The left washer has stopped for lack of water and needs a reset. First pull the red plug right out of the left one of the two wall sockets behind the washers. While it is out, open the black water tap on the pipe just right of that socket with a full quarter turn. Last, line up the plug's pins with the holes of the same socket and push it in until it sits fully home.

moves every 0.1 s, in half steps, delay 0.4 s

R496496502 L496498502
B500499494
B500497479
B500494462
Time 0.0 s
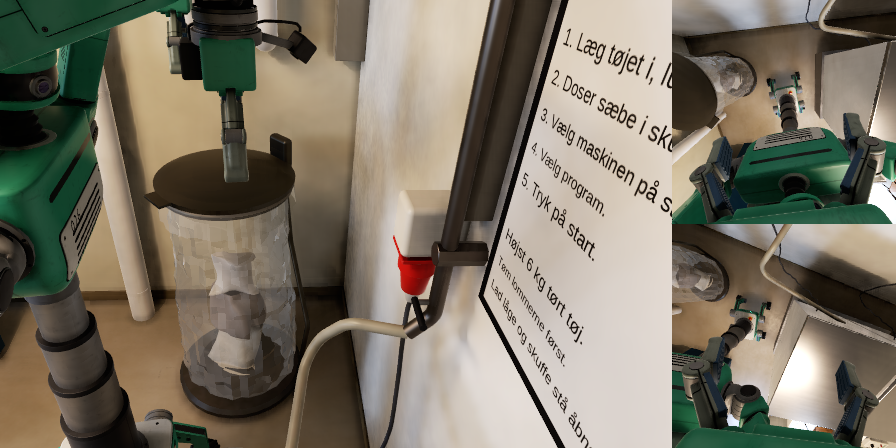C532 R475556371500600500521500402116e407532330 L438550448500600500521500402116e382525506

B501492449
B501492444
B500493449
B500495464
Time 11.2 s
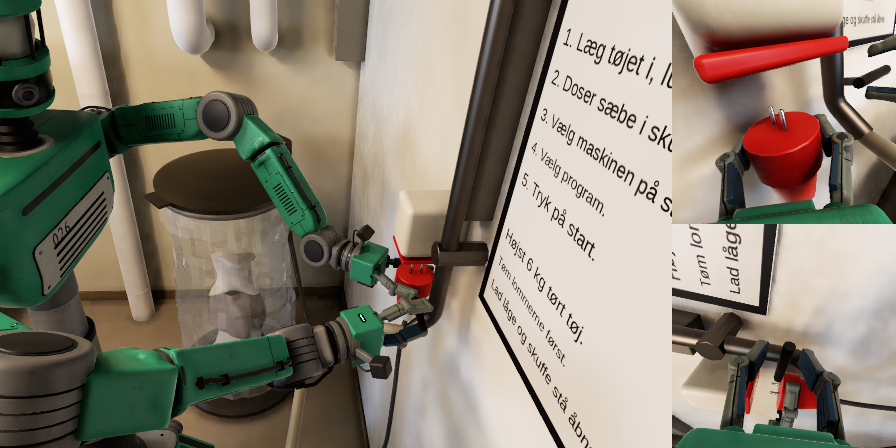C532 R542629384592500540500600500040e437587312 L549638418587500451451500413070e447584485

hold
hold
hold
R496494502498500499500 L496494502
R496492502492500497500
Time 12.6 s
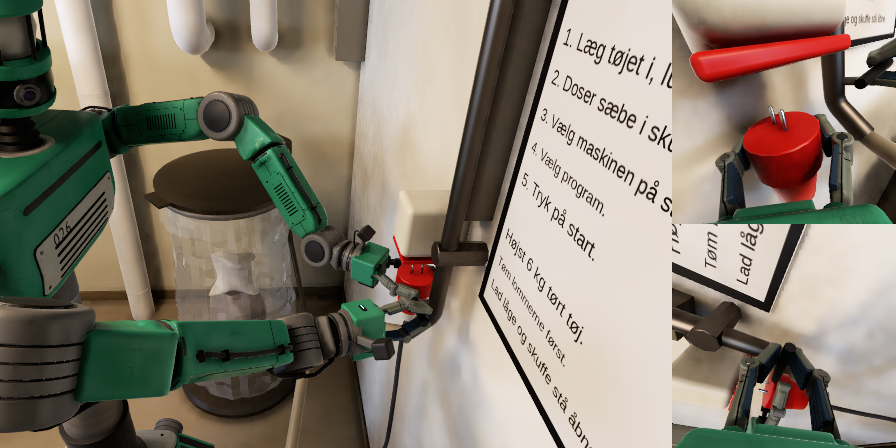C532 R542627384592508539502597475011e436578317 L549638418587500451451500413070e447584484

R492476514463500493500
R492478514463500493500
R493478517462498495500
R493478517462498495500
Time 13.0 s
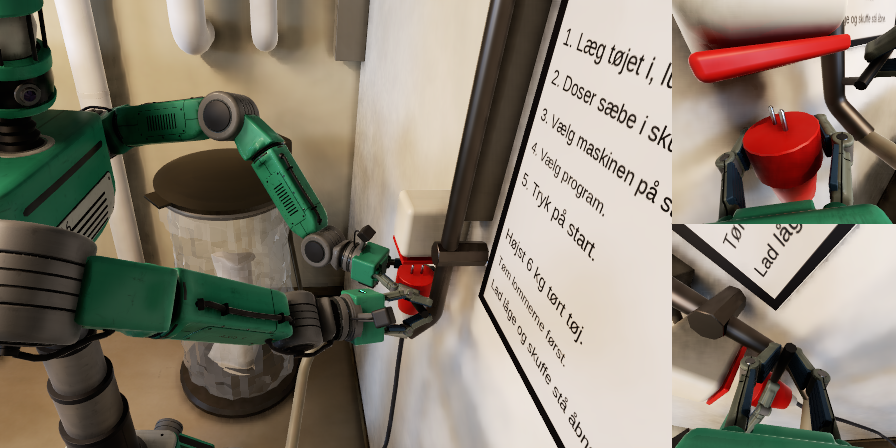C532 R542625385592517535504586448011e435565326 L549638417587500451451500413070e447584484

R492480519462498495500
R492482519463498493500
R492482519462498495500
R492484521462498495500
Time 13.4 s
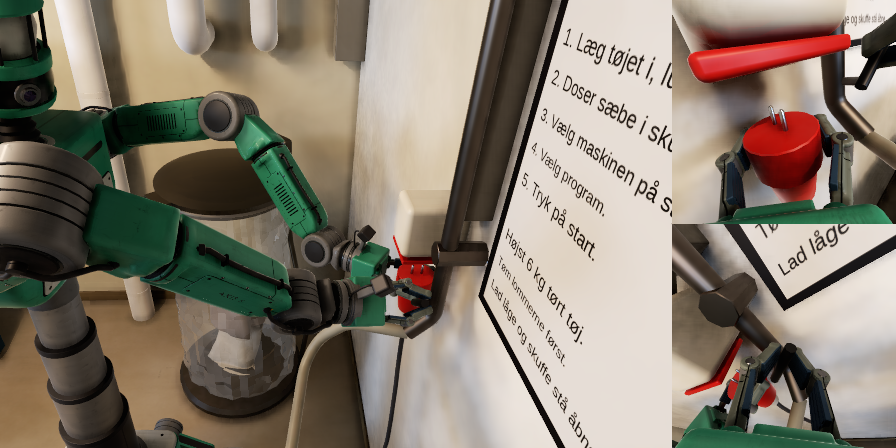C532 R542622386593524529506568426011e433555339 L549638417587500451451500413070e447584484

R492484521462500495500
R491486523462500495500
R491488523462498495500
R491488523462498495500
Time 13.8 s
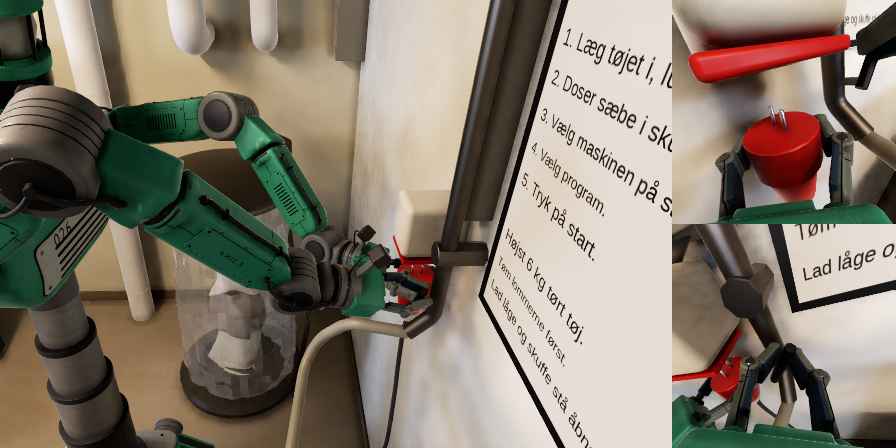C532 R542621389593528522508544411011e430547356 L549638417587500451451500413070e447584484

R491490523464498496500e494512570
R491490523466498495500e497512552
R492492519476498495500e502512528
R491492516485498497500e505510514
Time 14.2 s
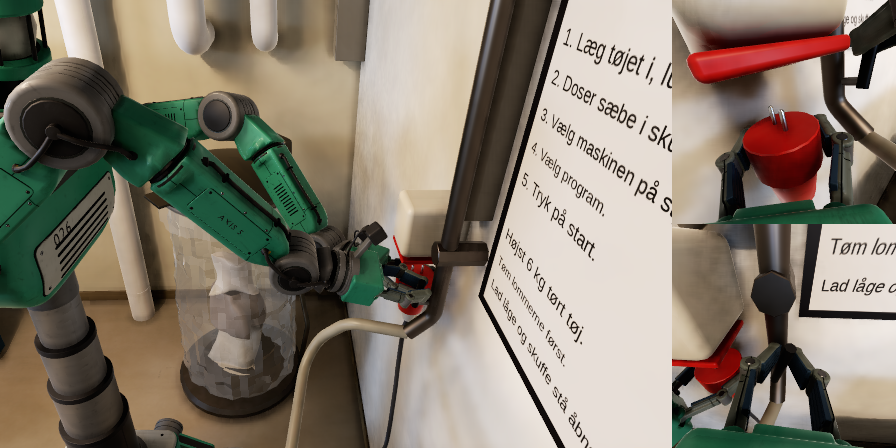C532 R542620391594531513508517402011e427545375 L549638417587500451451500413070e447584484

hold
hold
hold
hold
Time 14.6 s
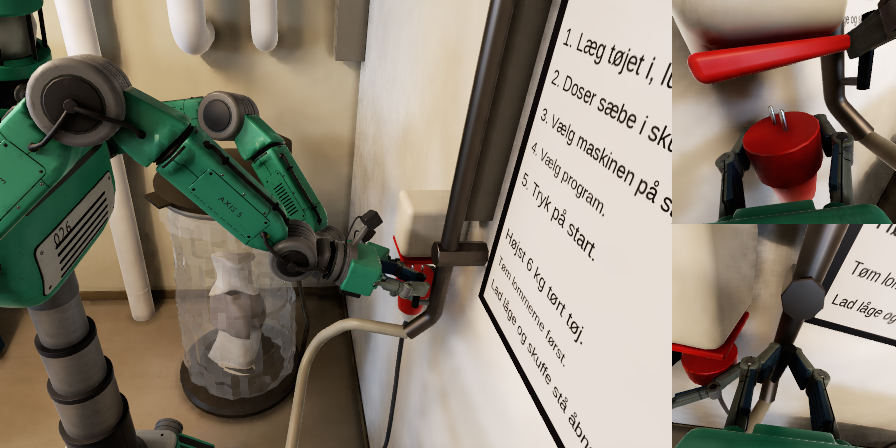C532 R542619394595531506508492401011e424546387 L549638417587500451451500413070e447584484

R494494505500500500500
hold
hold
hold
R494494505500500500529
